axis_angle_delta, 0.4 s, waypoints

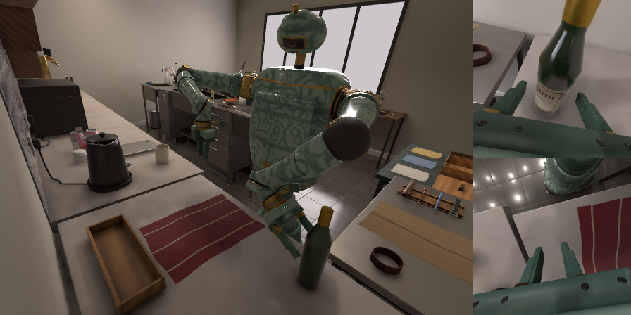R 319 -220 170, 0 -1 -100, 0 100 -1, 30. L 346 317 110, 0 87 -50, 100 0 -1, 85. Base. Camera 799 507 557, -62 -67 -41, -75 66 6

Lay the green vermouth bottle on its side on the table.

right position: 0.0 0.0 0.0; rotation: 0.99 0.10 -0.05 0.1
left position: 0.2 3.4 -1.9; rotation: -0.21 -0.53 -0.82 0.2; gripper: 4.5
base: 0.0 0.0 0.0
